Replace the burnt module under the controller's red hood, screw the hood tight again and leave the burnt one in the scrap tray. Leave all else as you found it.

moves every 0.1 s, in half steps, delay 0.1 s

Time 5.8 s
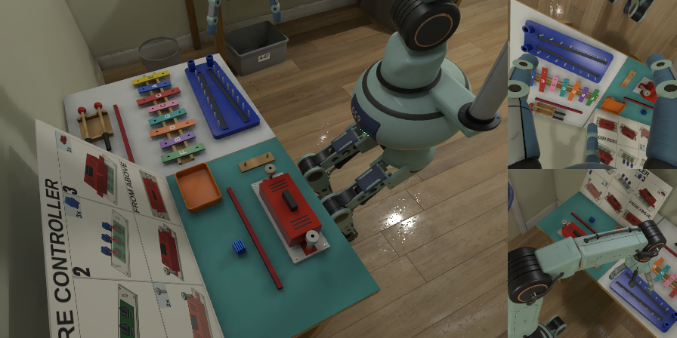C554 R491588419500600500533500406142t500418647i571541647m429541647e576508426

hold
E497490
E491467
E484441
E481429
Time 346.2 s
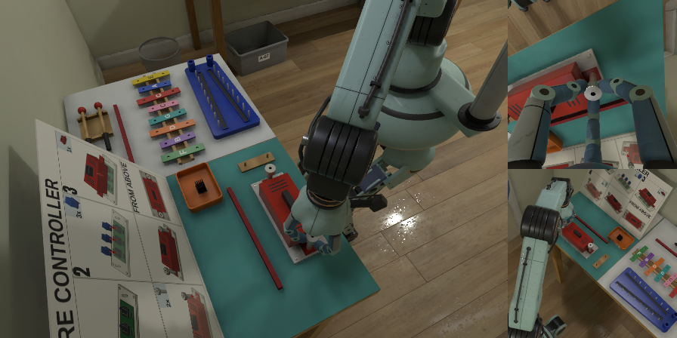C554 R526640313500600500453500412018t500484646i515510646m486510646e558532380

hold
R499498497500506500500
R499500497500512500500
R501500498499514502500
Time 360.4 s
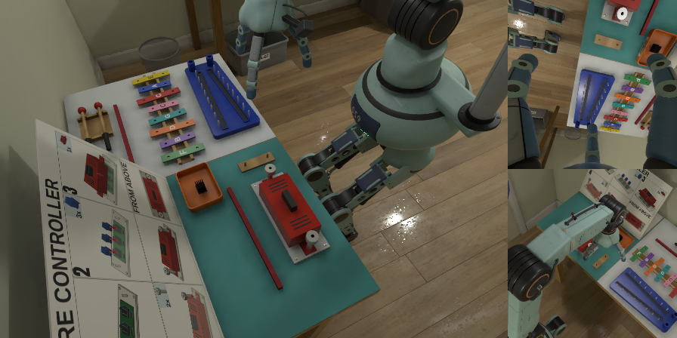C554 R505596383501600500401500484142t500418646i571541647m429541646e577508424

R500500500502500501500
hold
R500500500
hold
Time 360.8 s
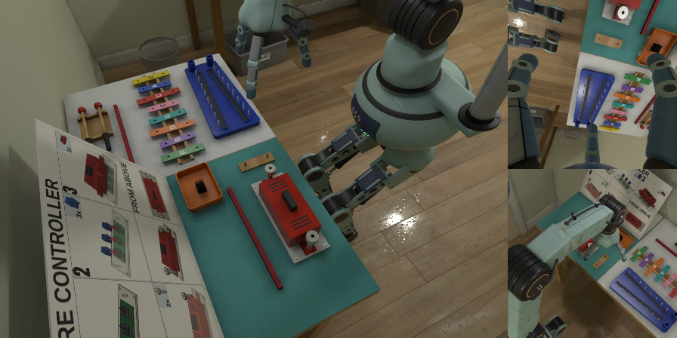C554 R505596383500600500401500484142t500418646i571541647m429541646e577508424

hold
hold
hold
hold
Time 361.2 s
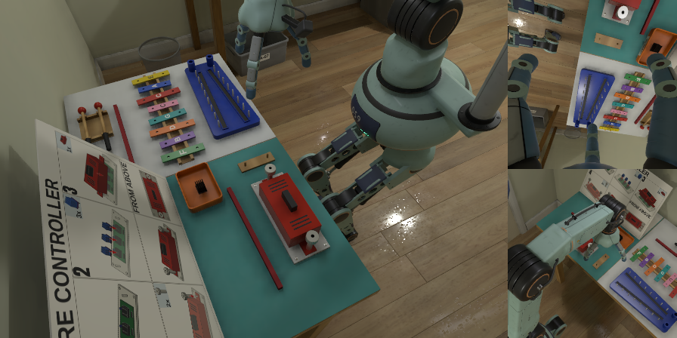C554 R505596383500600500401500484142t500418646i571541647m429541646e577508424

hold
hold
hold
hold
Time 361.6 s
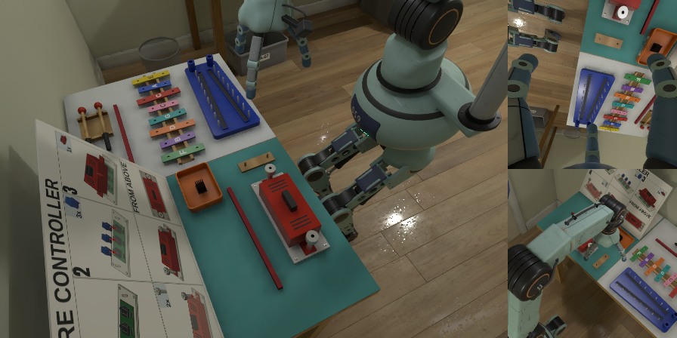C554 R505596383500600500401500484142t500418646i571541647m429541646e577508424

done
